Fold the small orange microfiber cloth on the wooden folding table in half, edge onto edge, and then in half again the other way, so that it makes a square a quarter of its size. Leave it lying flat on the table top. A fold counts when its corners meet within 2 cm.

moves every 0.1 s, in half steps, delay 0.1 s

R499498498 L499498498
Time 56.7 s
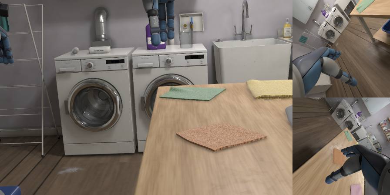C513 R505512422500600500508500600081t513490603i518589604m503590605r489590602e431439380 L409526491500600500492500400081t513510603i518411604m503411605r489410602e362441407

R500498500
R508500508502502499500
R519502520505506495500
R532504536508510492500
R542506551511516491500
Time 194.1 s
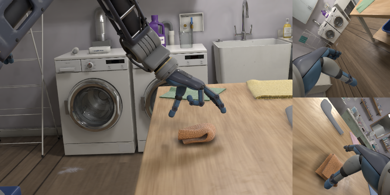C513 R527564483509600498598491482081t511481600i519605596m503608601r492534555e467468430 L409526491500600500492500400081t513510603i518411604m503411605r489410602e362441406

R499544498
R498536499
R498530499
R501522498
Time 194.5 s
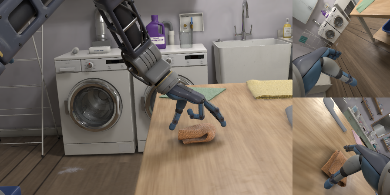C513 R527573483509600498598491482081t511481600i519605596m503608601r492534555e468473434 L409526491500600500492500400081t513510603i518411604m503411605r489410602e362441406

R501512498
hold
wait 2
Rt501504502i499492505m500490504
Rt502512505
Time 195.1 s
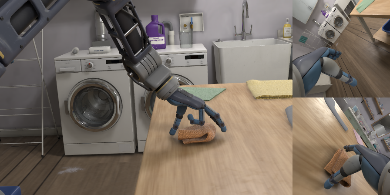C513 R527576483509600498598491482081t511481600i519605596m503608601r492534555e469475435 L409526491500600500492500400081t513510603i518411604m503411605r489410602e362441406

Rt503514505m500491503
Rt502513503m500495501
R499498498t502511501
Rt501509500
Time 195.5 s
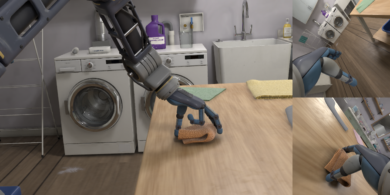C513 R527576483509600498598491482081t514495605i518597601m503597605r492534555e469474435 L409526491500600500492500400081t513510603i518411604m503411605r489410602e362441406

hold
hold
hold
hold
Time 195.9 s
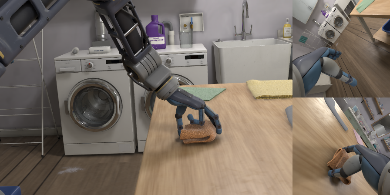C513 R527576482509600498598491482080t515504605i518597601m503596605r492534555e469474435 L409526491500600500492500400081t513510603i518411604m503411605r489410602e362441406

hold
Rt501503500i501508496m500509497
Rt499493500m500511496
Rt498488499m500510496
Rt498487499m500505498
Rt498488497
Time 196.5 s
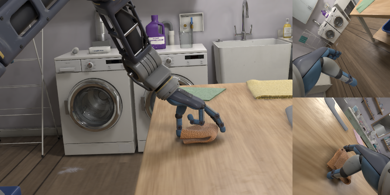C513 R527576482509600498598491482081t514496605i519604597m503607601r492534555e469474435 L409526491500600500492500400081t513510603i518411604m503411605r489410602e362441406

Rt498489496
Rt499492497
hold
hold
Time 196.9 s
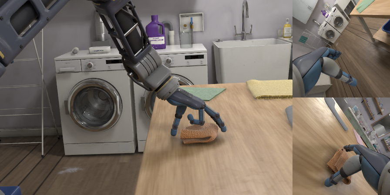C513 R527576482509600498598491482081t512484601i519604596m503608600r492534555e469474435 L409526491500600500492500400081t513510603i518411604m503411605r489410602e362441406

R498470499
R498446501
R497440503
R495454505500502500500
